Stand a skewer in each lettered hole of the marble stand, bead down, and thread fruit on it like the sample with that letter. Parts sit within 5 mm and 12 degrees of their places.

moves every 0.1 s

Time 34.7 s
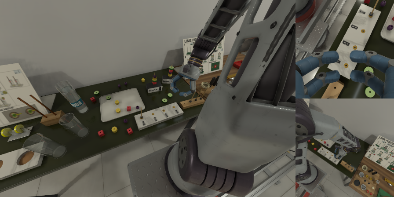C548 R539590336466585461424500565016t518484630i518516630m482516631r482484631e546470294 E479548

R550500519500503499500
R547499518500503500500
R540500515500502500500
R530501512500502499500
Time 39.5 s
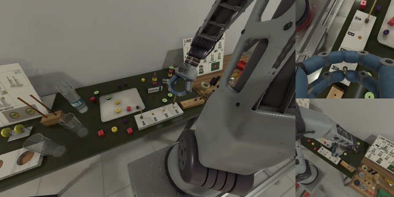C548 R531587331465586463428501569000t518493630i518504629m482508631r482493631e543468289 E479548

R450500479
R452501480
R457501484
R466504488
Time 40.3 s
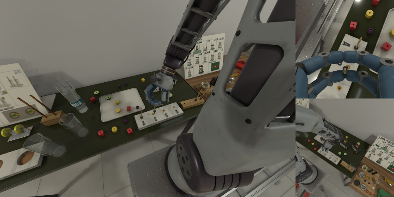C548 R506592321464585462428500570000t518493630i518504629m482508631r482493631e535467283 E479548

hold
R500501500
hold
hold
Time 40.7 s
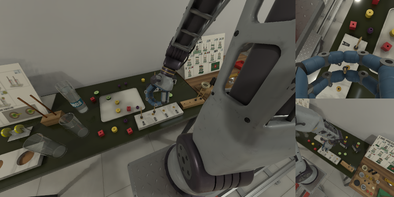C548 R506592321464585463428500570000t518493630i518504629m482508631r482493631e535467284 E479548

hold
R497501503
R494502505
hold
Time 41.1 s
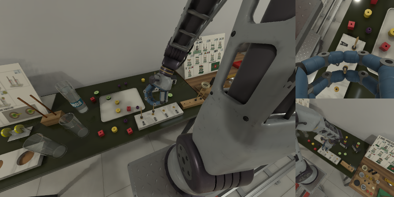C548 R505593323464585462428500570000t518493630i518504629m482508631r482493631e535467285 E479548

R499500501
hold
hold
hold
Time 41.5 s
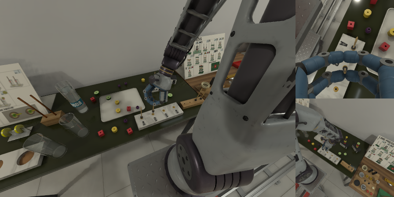C548 R505593323464585463428500570000t518493630i518504629m482508631r482493631e535467285 E479548

R500502500
R500504501
hold
R500501500
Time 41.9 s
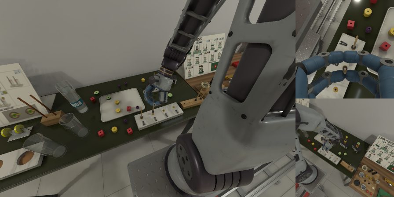C548 R505594323464585462428500570000t518493630i518504629m482508631r482493631e535467287 E479548

hold
hold
hold
R501505500
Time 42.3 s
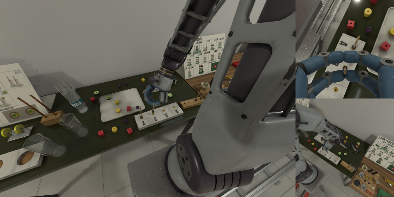C548 R505594323464585463428500570000t518493630i518504629m482508631r482493631e535467286 E479548

R502509500
R502510501
R501509501
hold
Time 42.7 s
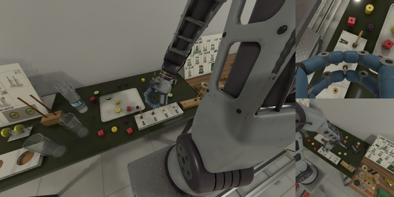C548 R505598323464585462428500570000t518493630i518504629m482508631r482493631e534468290 E479548

R500502500
hold
hold
hold
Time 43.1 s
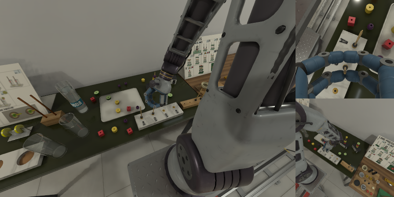C548 R505598323464585463428500570000t518493630i518504629m482508631r482493631e534469291 E479548

Rt500501498i500498497m500494495r500506495
Rt500495500i500505500m500502498r500498498
Rt500491501i500511501m500508499r500492499
Rt500492502m500509501r500491501
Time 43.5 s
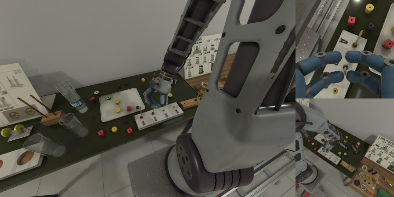C548 R505598323464585463428500570005t518488630i518509629m482510630r482491630e534469291 E479548

Rt500496501m500507501r500493501
Rm500503500
Rr500499500
hold
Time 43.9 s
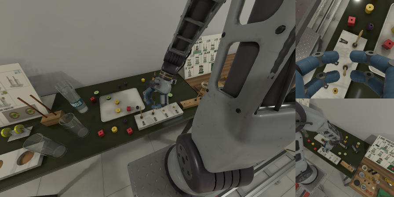C548 R505598323464585463428500570015t518484631i518516630m482516630r482484631e534469291 E479548

hold
hold
R500494499
R500488499
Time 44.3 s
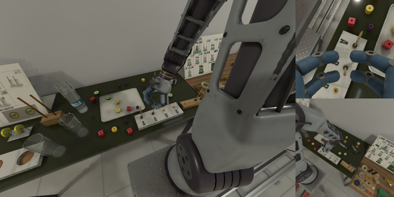C548 R505596323464585462428500570015t518484631i518516630m482516630r482484631e534468290 E479548

R504482501
R511481504
R523487508
R533496511
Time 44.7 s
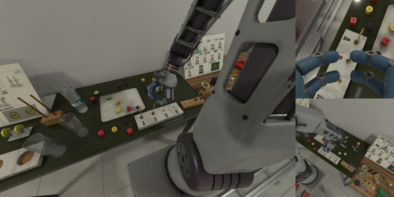C548 R511590325464585463428500570015t518484631i518516630m482516630r482484631e536467284 E479548

R542500516
R547500519
R548500519
R548500518
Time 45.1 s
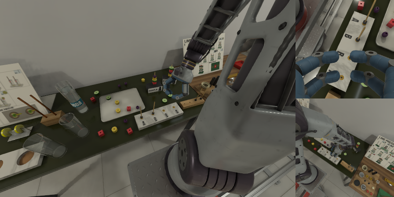C548 R532590333463585463428500570015t518484631i518516630m482516630r482484631e542469290 E479548

R549499520
R549498520
R548500519
R547502518
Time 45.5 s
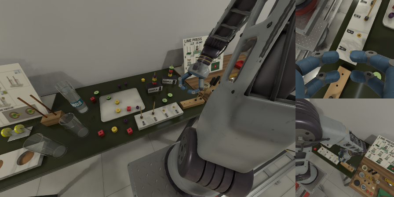C548 R553590341463585463428500570015t518484631i518516630m482516630r482484631e551472298 E479548

R546504517
R543503515
R537501513
R529499509
